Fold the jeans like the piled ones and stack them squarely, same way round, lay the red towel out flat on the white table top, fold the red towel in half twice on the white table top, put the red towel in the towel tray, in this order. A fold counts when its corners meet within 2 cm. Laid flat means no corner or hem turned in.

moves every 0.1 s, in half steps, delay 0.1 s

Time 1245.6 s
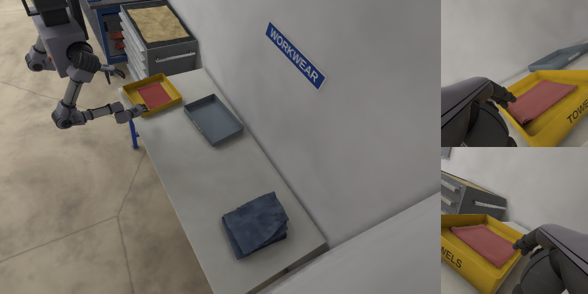C555 R417877570503589545561463570096t515488623i526605625m505606625r484606622l460602603e337814492 L367876643543589486412538470096t515512623i526395625m505394626r484394622l461401605e265814597

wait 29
E495498
E477489
E447475
E412460
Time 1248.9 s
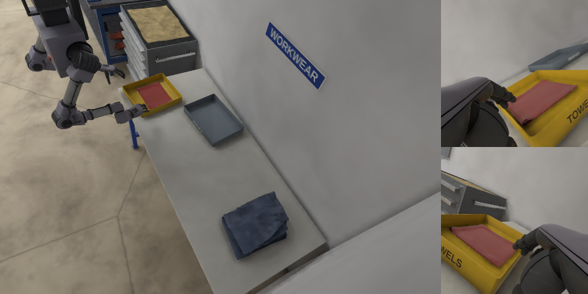C555 R417877570502589545561463570096t515488623i526605625m505606625r484606622l460602603e337814492 L367876643543589486412538470096t515512623i526395625m505394626r484394622l461401605e266814597

E381446
E360436
E352433
E357435
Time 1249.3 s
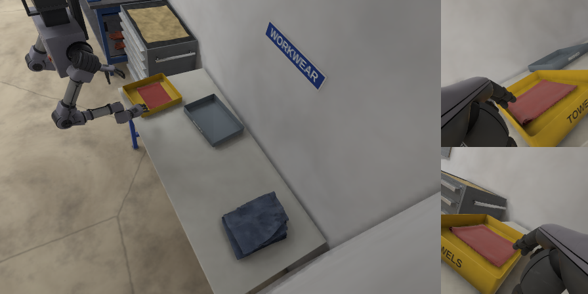C555 R417877570502589545561463570096t515488623i526605625m505606625r484606622l460602603e337814492 L367876643543589486412538470096t515512623i526395625m505394626r484394622l461401605e266814597

E375444
E407457
E443474
hold
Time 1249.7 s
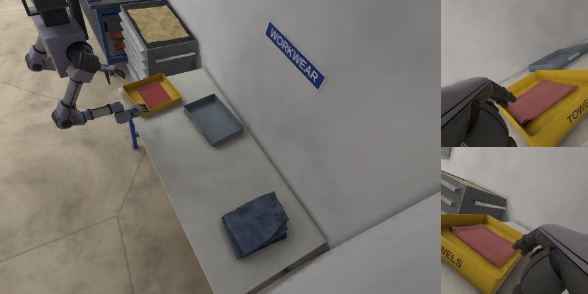C555 R417877570502589545561463570096t515488623i526605625m505606625r484606622l460602603e337814492 L367876643543589486412538470096t515512623i526395625m505394626r484394622l461401605e266814597

hold
hold
hold
hold
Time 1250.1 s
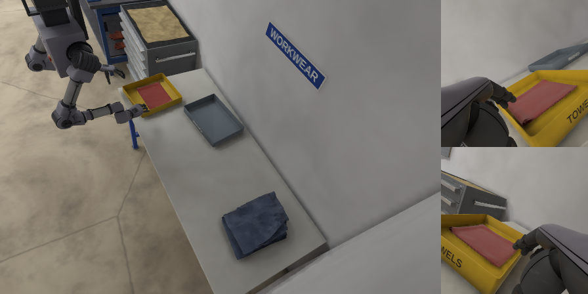C555 R417877570502589545561463570096t515488623i526605625m505606625r484606622l460602603e337814492 L367876643543589486412538470096t515512623i526395625m505394626r484394622l461401605e266814597

hold
hold
hold
hold
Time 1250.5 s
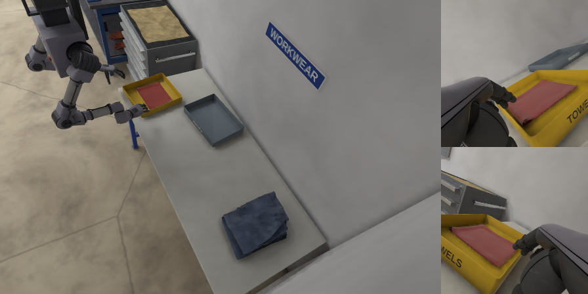C555 R417877570502589545561463570096t515488623i526605625m505606625r484606622l460602603e337814492 L367876643543589486412538470096t515512623i526395625m505394626r484394622l461401605e266814597

hold
hold
hold
hold
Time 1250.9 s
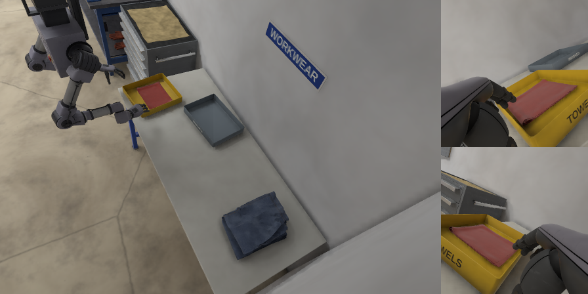C555 R417877570502589545561463570096t515488623i526605625m505606625r484606622l460602603e337814492 L367876643543589486412538470096t515512623i526395625m505394626r484394622l461401605e266814597

done
